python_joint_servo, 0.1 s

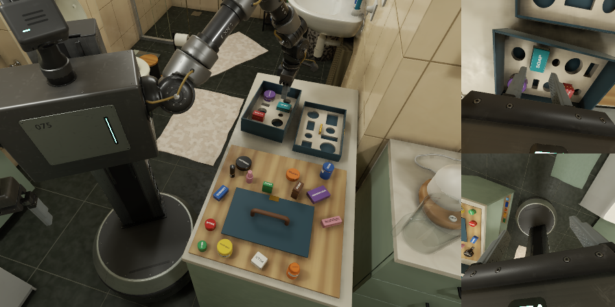R joints 131 19 -85 121 -84 43 -164, 371 -109 330, 0 0 -100, 0 -100 0, 110. L joints 29 137 -120 100 -9 30 -66, -120 713 108, -1 -1 -100, 77 -64 0, 42. Torso joints 644. Camera 741 224 868, -62 18 -77, 28 96 0
right.servo_j([2.292, 0.339, -1.489, 2.111, -1.461, 0.745, -2.869])
right.gripper.move(0.110)
left.servo_j([0.510, 2.390, -2.091, 1.741, -0.161, 0.529, -1.145])
left.gripper.move(0.042)
torso.move(0.644)

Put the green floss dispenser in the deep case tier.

right.servo_j([2.292, 0.338, -1.490, 2.110, -1.461, 0.745, -2.869])
left.servo_j([0.488, 2.394, -2.056, 1.754, -0.169, 0.531, -1.122])
